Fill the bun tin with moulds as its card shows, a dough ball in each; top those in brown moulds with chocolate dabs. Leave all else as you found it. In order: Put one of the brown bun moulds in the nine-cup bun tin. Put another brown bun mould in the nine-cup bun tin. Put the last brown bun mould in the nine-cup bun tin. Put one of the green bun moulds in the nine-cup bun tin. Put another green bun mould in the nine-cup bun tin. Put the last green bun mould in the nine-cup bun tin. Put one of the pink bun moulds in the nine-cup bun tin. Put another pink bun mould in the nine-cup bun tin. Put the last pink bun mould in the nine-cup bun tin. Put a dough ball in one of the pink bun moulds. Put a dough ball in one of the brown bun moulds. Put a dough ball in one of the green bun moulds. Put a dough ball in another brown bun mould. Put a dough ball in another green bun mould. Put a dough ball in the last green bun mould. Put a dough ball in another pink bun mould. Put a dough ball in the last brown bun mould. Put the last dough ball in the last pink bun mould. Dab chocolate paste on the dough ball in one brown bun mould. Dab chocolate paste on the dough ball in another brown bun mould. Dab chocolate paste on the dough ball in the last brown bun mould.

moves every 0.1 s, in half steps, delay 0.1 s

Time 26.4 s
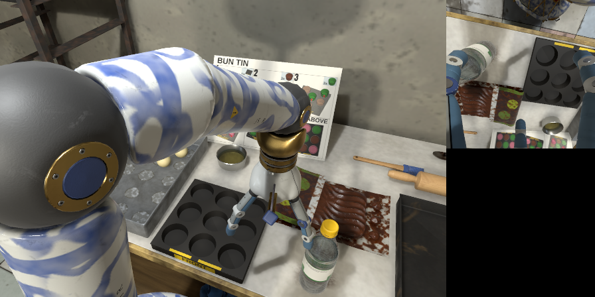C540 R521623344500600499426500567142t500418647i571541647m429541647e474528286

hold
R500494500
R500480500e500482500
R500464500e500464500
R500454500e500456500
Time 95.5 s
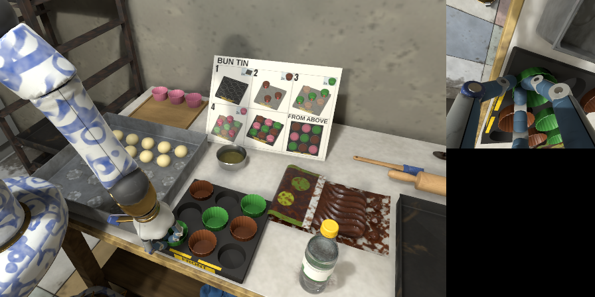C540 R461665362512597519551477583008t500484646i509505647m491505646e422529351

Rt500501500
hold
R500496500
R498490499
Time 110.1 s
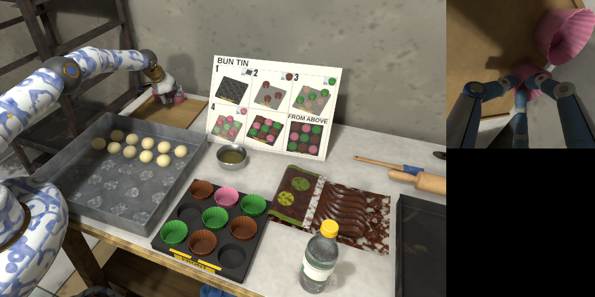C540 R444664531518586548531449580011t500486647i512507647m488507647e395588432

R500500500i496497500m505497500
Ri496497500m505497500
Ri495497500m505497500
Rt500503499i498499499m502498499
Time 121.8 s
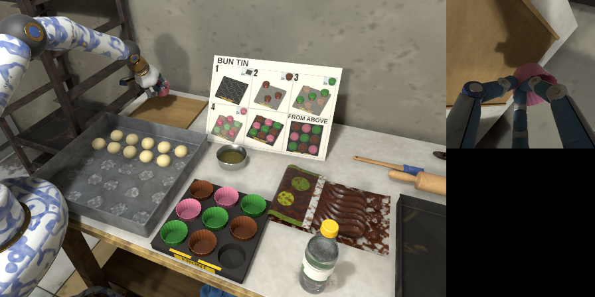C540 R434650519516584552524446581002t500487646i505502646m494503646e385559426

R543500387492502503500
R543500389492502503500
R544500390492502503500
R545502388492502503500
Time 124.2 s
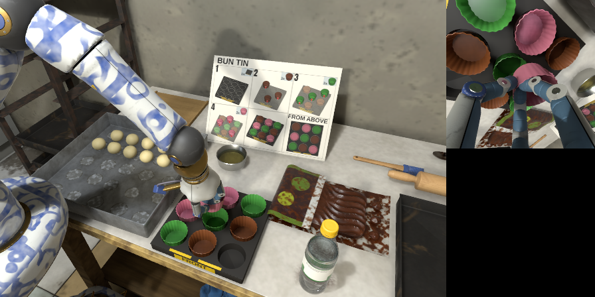C540 R488650375510596526534472590002t500487646i505502646m494503646e425533367

R541508393495502502500
R539520401495502502500
R527542429495502502500
R516558459
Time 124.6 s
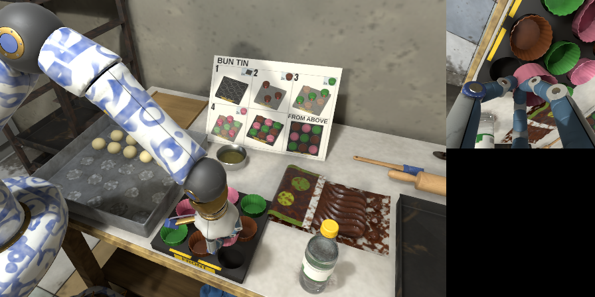C540 R497653352508597523535476590002t500487646i505502646m494503646e433540359

R506556483
R500542496
R499522502
hold
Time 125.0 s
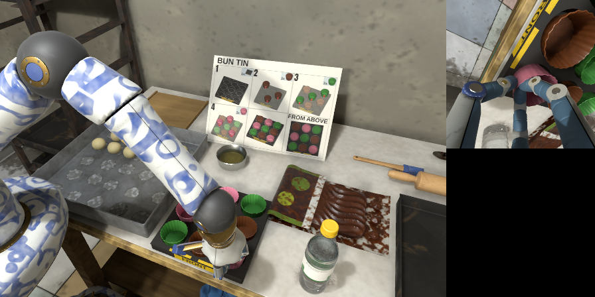C540 R499664346507597521536477591002t500487646i505502646m494503646e439547356

hold
hold
R500500500t500505498i494497496m506497496
Rt500502499i500501498m501500498
Rt500499500i506504500m495504500
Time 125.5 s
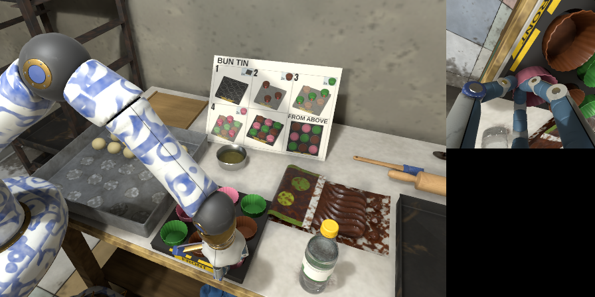C540 R499665346508597521536477591001t500487646i505502645m494503646e440548356

Rt500497500i508505501m493505501
Rt500497501i507504502
hold
R500498500
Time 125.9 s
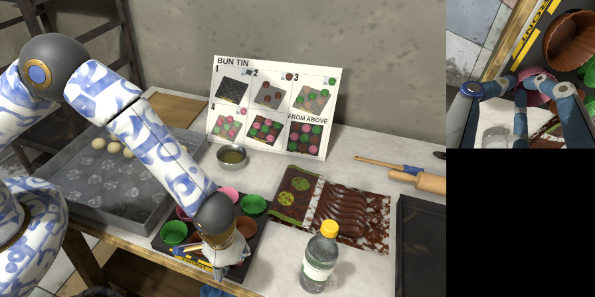C540 R499665346508597521536477591013t500484646i512507646m488507646e440548356

R498494499
R497482496t500501500
R496462494
R487450512497500501500
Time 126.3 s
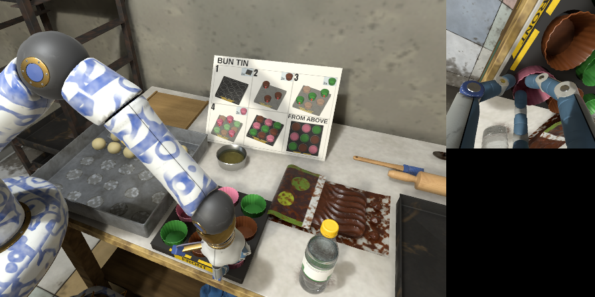C540 R499663346508597521536477591016t500484647i514508647m486508647e439546356

R469452543
R458466570495500502500
R451484587494498504500
R449496595494498504500e459476562
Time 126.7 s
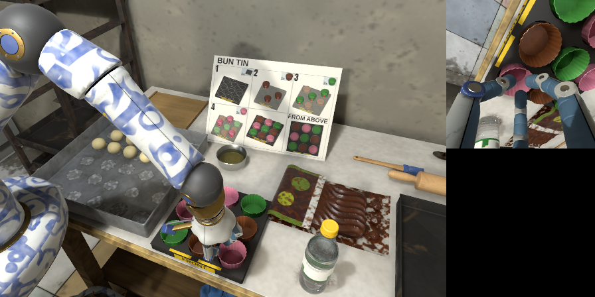C540 R493654354508598519536480591015t500484647i514508647m486508647e431538361

R449500595494500504500
R448500595494500504500
R448500595494500504500
R449498597494500504500
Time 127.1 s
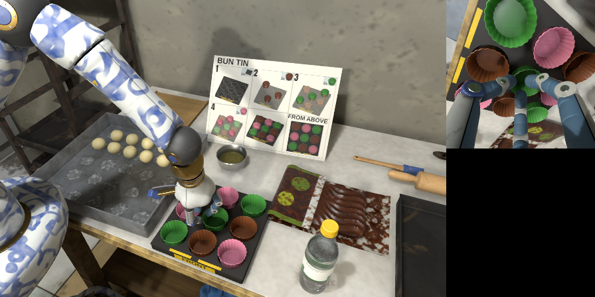C540 R482653374506599514536485592015t500484647i514508647m486508647e422533374

R449500595494500504500
R449500595496500503500
R448500595496500503500
R448498595494500504500
